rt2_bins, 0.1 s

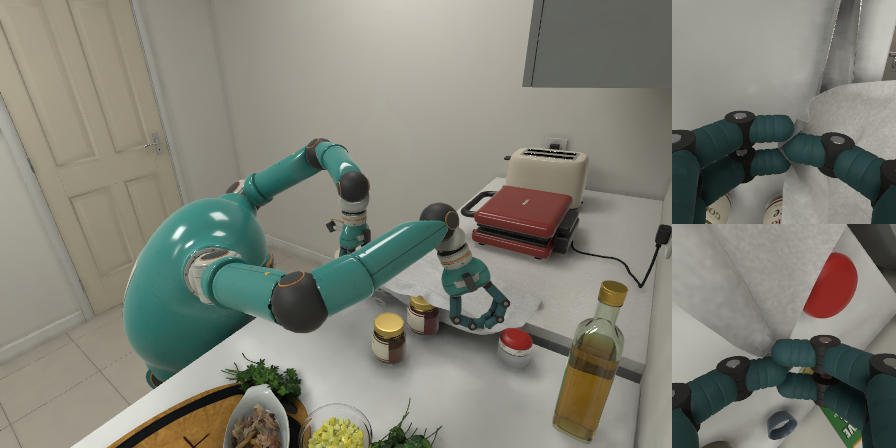R 628 -413 97, 37 -25 -89, 92 -5 40, 0, tips 0 -7 129, 12 1 130, -12 3 130. L 405 -161 89, -1 0 -100, 71 71 0, 0, tips 0 9 129, 12 -3 130, -12 -3 130. Camera 304 -970 614, 6 90 -43, 99 -10 -7

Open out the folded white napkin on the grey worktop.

0 128 128 128 128 128 128 255 128 128 128 128 128 128 128 128 128 128 128 128 128 128 128 255 128 128 128 128 128 128 128 128 128
